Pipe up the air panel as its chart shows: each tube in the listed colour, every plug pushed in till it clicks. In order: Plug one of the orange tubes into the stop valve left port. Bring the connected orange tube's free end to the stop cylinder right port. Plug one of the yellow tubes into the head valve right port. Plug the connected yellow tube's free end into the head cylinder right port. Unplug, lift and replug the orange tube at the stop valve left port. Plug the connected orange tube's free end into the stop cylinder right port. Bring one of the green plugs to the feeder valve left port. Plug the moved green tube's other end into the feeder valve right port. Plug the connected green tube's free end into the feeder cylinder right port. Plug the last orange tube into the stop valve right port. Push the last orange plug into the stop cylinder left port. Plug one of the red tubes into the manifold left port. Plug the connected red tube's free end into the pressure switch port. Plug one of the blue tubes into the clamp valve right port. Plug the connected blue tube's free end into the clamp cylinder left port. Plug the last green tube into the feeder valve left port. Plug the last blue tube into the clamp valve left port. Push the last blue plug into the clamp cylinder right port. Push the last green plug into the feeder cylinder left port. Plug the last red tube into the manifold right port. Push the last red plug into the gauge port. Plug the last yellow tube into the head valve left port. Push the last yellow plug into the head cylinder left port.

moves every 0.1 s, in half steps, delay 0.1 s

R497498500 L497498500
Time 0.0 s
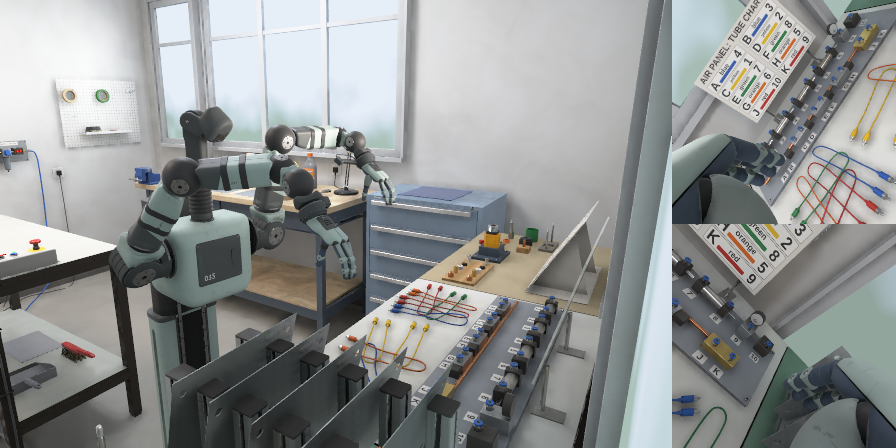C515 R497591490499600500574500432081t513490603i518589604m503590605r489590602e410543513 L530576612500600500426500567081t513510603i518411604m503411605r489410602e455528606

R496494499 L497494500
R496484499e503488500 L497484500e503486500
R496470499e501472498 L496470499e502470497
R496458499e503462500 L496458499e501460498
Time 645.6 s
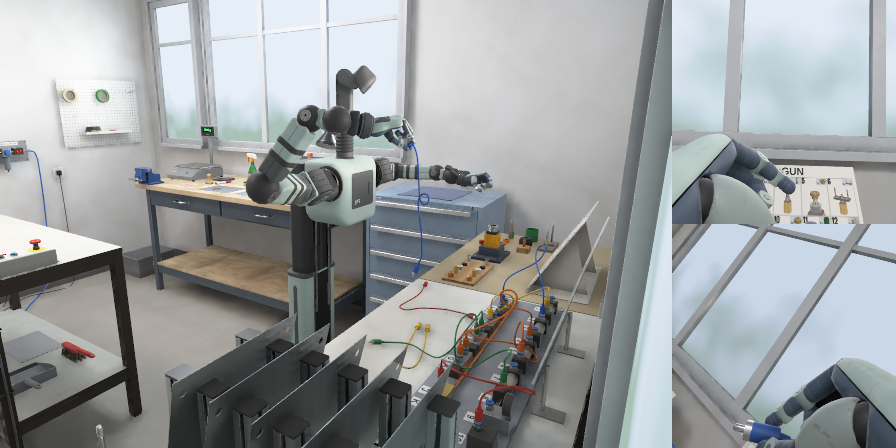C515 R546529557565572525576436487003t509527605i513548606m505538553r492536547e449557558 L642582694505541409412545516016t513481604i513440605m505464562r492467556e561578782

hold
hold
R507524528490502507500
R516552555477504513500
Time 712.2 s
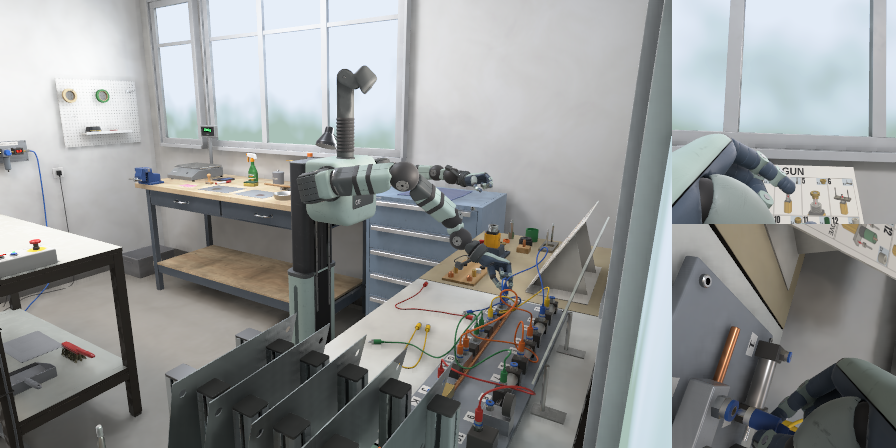C515 R626640581512569428599495512002t515530604i513551605m505538553r492536547e549556600 L642582694505541409412545516016t513481604i513440605m505464562r492467556e560578782

R496504499
R496504499501500496500t499505499
R496504499t498503499i500498499
Rt498495502i499505502m500499510r500498508
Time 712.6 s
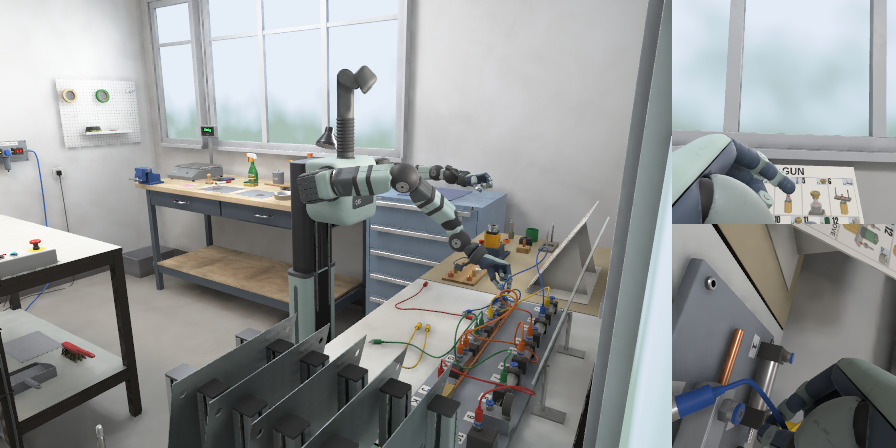C515 R626642581514569429599493512000t514535603i514546603m505538553r492536547e549557600 L642582694505541409412545516016t513481604i513440605m505464562r492467556e560578782

Rt499498502i500501502
Rt499500502
Rt499504500i500496500
Rt500506500i500495500
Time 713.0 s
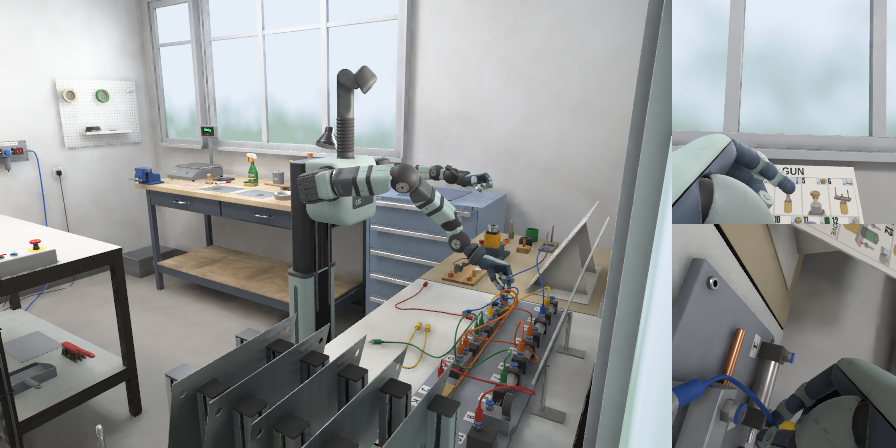C515 R626642581514569429599493512000t513534605i514548605m505536562r492534555e549558599 L642582694505541409412545516016t513481604i513440605m505464562r492467556e560578782

Rt500506500i500495500
Rt501506499i501494499
Ri501492498
Rt501508498i501494498
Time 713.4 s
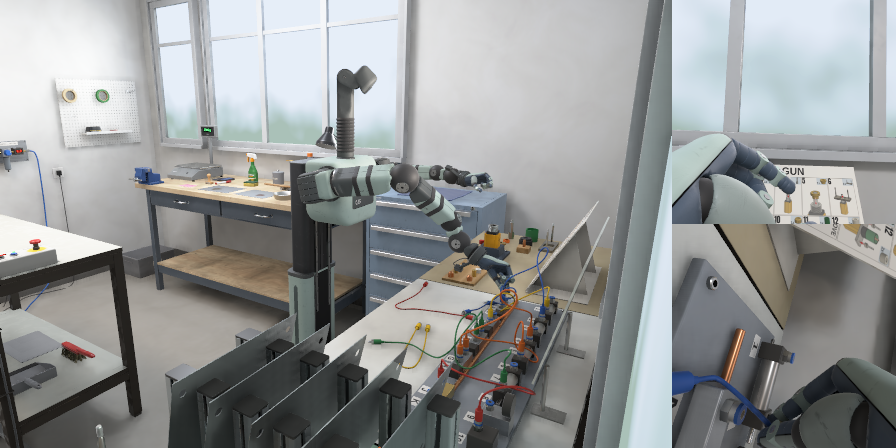C515 R626642581514569429599493512000t512535606i513546606m505537563r492534555e549558599 L642582694505541409412545516016t513481604i513440605m505464562r492467556e560578782

Rt502514496i502488496m500500498r500500499
Rt502522492i503482493m500500497r500500497
R495484504t503525490i504480491
R493468510m500500497
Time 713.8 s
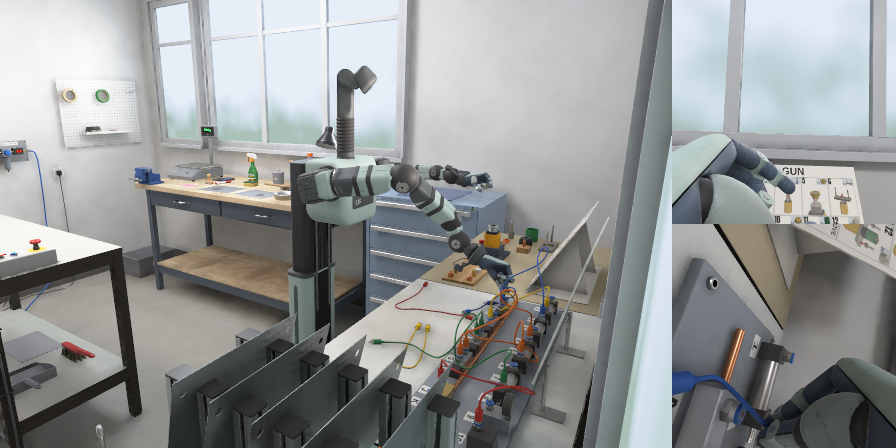C515 R626642581514569429599493512000t512535606i514545606m505537561r492534554e549558599 L642582694505541409412545516016t513481604i513440605m505464562r492467556e560578782

R489448517i503480491r500500498
R486436525t503523491m500500497r500500498
R481438531506502499500r500500498
R476450532511504498500m500500497r500500498
